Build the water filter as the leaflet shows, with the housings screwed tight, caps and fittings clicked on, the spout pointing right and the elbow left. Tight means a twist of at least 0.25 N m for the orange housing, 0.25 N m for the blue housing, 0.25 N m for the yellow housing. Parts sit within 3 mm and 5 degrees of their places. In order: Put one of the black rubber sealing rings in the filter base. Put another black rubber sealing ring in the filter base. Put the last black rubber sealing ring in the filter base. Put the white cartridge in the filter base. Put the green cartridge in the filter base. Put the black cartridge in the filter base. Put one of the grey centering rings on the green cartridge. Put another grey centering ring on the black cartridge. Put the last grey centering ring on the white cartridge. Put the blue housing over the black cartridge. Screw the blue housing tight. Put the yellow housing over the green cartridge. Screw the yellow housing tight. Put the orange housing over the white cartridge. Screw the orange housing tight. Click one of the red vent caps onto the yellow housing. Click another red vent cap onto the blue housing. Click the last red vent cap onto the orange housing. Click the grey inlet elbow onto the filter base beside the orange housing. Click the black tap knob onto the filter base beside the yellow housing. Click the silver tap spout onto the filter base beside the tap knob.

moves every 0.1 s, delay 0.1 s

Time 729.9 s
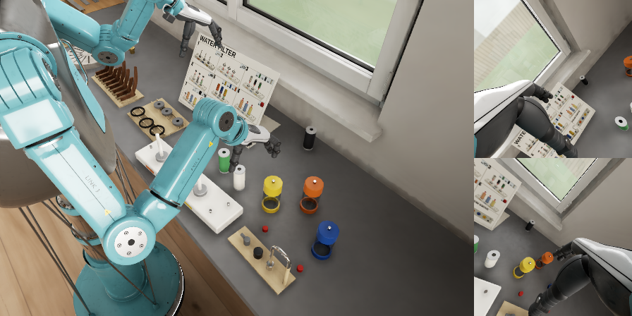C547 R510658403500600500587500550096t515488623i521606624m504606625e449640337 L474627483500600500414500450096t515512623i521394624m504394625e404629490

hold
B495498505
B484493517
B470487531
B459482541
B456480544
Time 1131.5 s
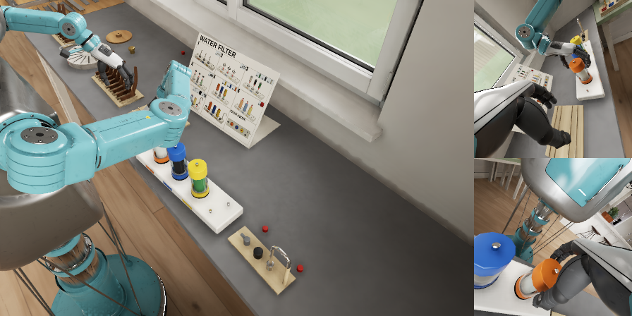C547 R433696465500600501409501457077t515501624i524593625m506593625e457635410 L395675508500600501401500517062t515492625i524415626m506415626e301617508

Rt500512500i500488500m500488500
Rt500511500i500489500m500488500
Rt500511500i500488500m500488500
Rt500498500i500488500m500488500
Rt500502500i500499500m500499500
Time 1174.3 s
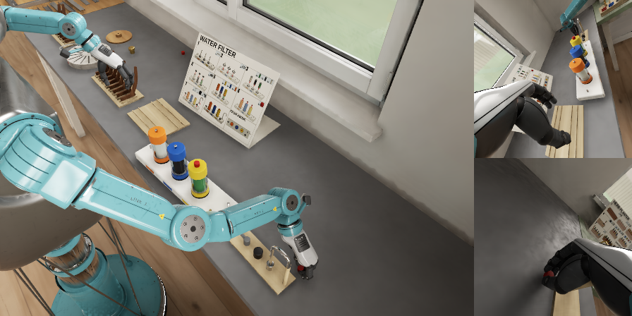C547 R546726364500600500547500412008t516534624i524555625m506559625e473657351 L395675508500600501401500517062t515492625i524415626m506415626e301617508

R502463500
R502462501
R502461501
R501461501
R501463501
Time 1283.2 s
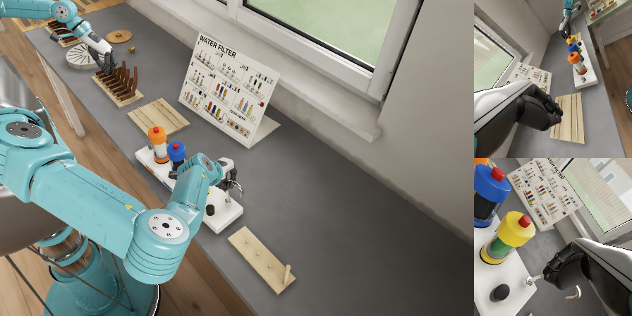C547 R493698413515599502546491589000t516542623i523548624m505555626e469625323 L383671523499600500403499525000t515457623i524450625m506449624e291613518

hold
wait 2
R500503500
R500504500
R500504500
R500505500
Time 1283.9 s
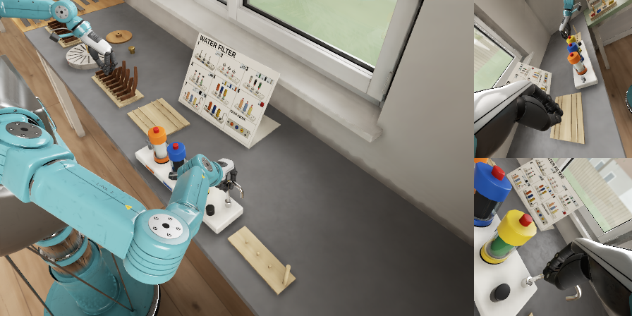C547 R493699413516599502546491588000t516542623i523548624m505555625e468625323 L382671523499600500403499525000t515457623i524450625m506449624e291613518

hold
hold
R500505500
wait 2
R500505500
hold
R500506501
hold
R500505500500500501500
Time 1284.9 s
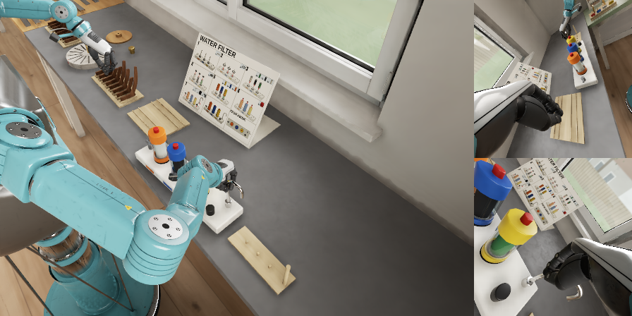C547 R493700413516599502546491588000t516543623i523547624m505553625e468626323 L382671523499600500403499525000t515457623i524450625m506449624e291613518

hold
hold
R500504501
R500503501
hold
R500502501
hold
R500501502
hold
R500500502
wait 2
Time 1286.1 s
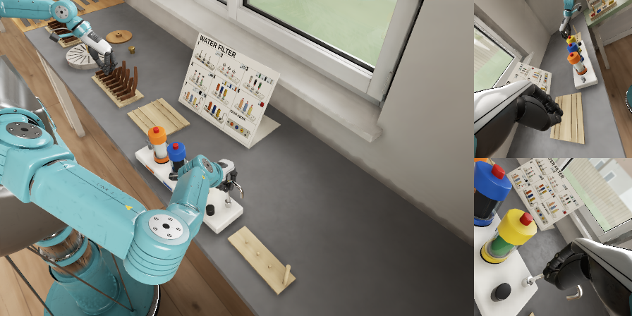C547 R493700412515599502546491588000t516543623i523547624m505553625e468625323 L382671523499600500403499525000t515457623i524450625m506449624e291613518

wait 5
R500499502
hold
hold
hold
R500498502
hold
hold
R500497502
hold
R500497503
hold
R500496502
hold
R500500501500500500500
R500500502
hold
hold
hold
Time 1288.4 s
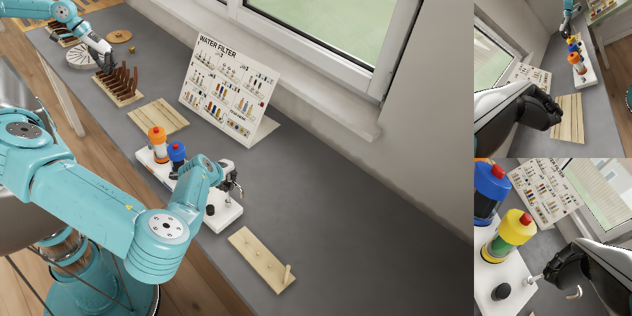C547 R493700412515599501546492588000t516543623i523547624m505553625e469625323 L383671523499600500403499525000t515457623i524450625m506449624e291613518

hold
R500500500
hold
hold
hold
R500500500
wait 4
Rt501507497i499498499m501496497
Rt500493501i501509502m501508501
Rt499477502i503527502m501521501
Rt499471502i502530502m501524501
Rt499475501i501530502m501522500
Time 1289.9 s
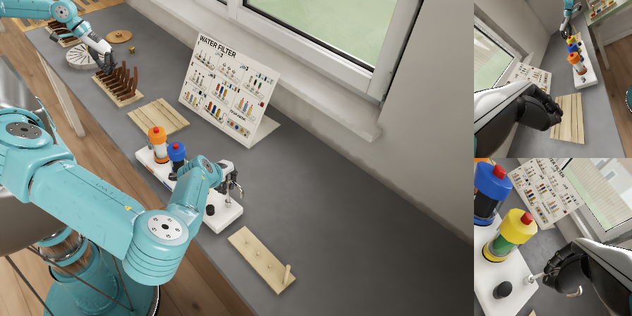C547 R492700412515599501546492588004t516536624i524552624m506560625e468625323 L382671523499600500403499525000t515457623i524450625m506449624e291613518

Ri498518499m500514499
Ri498508499m500506500
Ri499502499
hold
hold
hold
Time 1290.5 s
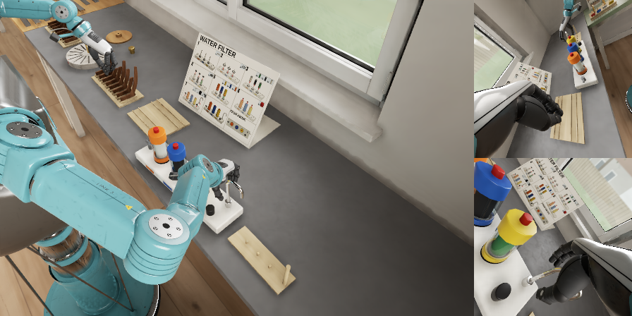C547 R493700412515599501546492588057t515511625i523583625m507583626e468625323 L383671523499600500403499525000t515457623i524450625m506449624e291613518

hold
R500491501t501498500i500502501m500502500 L499499499m500502499
R500481502501500500500t501492500i500508501m500507500 L499498499t500505502i501493502m501491503
R500472502t500487500i500513500m500513500 L498497499t500532504i502467504m501468505
R500468501t500484500i500512500m500516500 L497497498t499544502i501452501m501455503
R500465500i500508500 L496496498t501547497i500456497m499458498
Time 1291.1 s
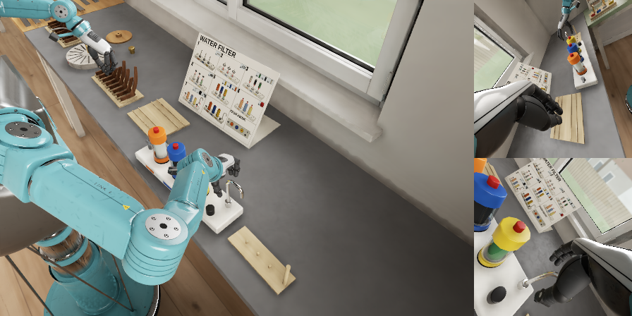C547 R493693413515599502546491588071t515504625i524590626m507590626e468623322 L382671523499600500403499525011t515465626i525440628m507438627e291612518

R499465498i500506499 L496496498i498474495
R498468491500501500500i500503500 L497496499i498489497m499487497
R497472483500502501500 L497497498m500495499
R497478476500503503500 L497496498
R496484471500504503500 L497496498
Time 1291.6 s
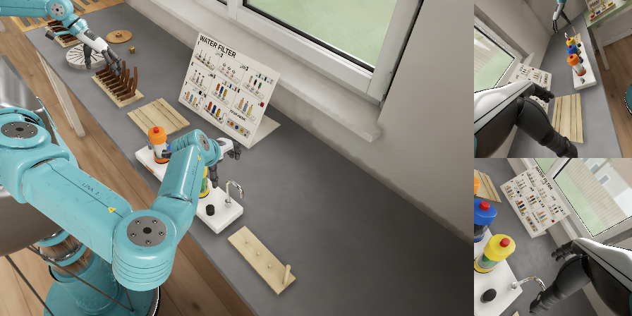C547 R492676409515599502547491588094t515493624i524601626m507601626e465616315 L380669522499600500403499525096t516511623i524395625m506394625e289612517

R496487469500504503500 L497496498i500499500
R496488468499504503500 L497497498
R496488467499505504500 L497497498
R496487468500505504500 L497496498
R495487468500504503500 L497496498
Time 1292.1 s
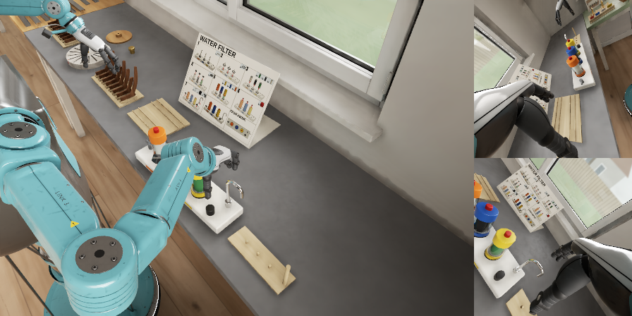C547 R490669395510600501553494584093t515493624i524601626m507601626e454608302 L379667521499600500403499525096t516512623i524395625m506394625e287611516

R495487468500504503500 L497497498
R495487468500504503500e470491482 L497497499
R495487469500504503500 L496496499
R495489471500504503500 L497496498
R496490475500503503500 L498497498
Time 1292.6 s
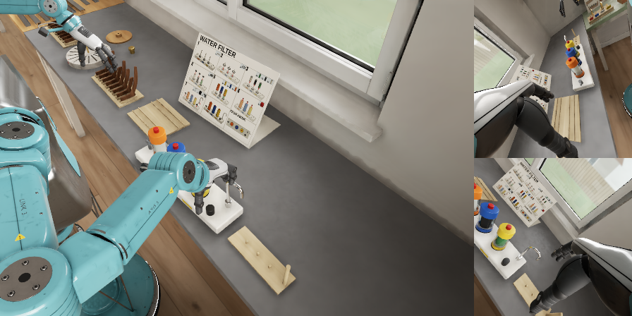C547 R487661376504600501561497579093t515493624i524601626m507601626e438602292 L377665520499600499403499525096t516512623i524396625m506394625e285610514

R497493481500502502500 L498498499
R498495487499502501500
R499497493
hold
hold
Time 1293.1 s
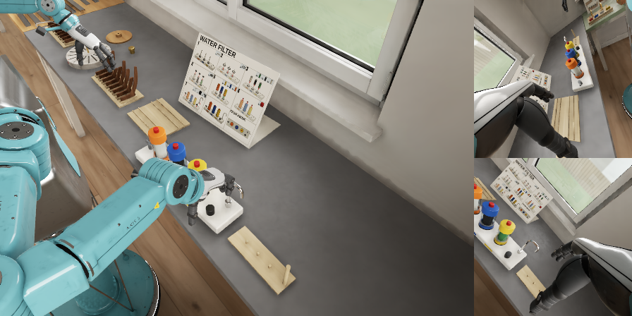C547 R485657367501600500564499577093t515493624i524601626m507601626e430599288 L376664519499600500403499525096t516512623i524396625m506394625e284610514

hold
hold
hold
hold
hold
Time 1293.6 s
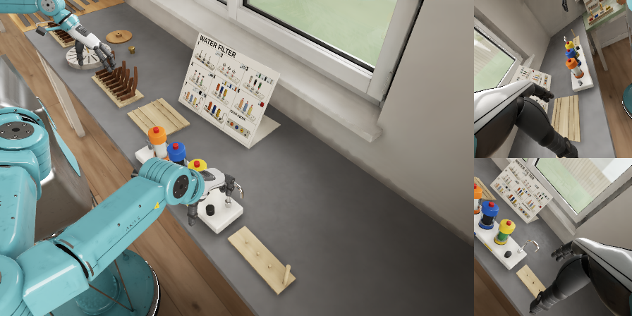C547 R485657367501600500564499577093t515493624i524601626m507601626e430599288 L376664519499600500403499525096t516512623i524396625m506394625e284610514

hold
hold
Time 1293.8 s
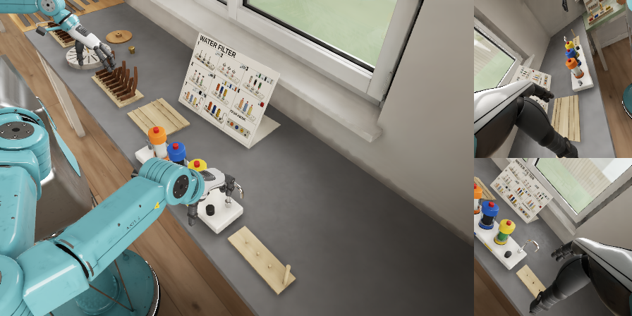C547 R485657367501600500564499577093t515493624i524601626m507601626e430599288 L376664519499600500403499525096t516512623i524396625m506394625e284610514

hold
hold
hold
hold
hold
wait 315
done
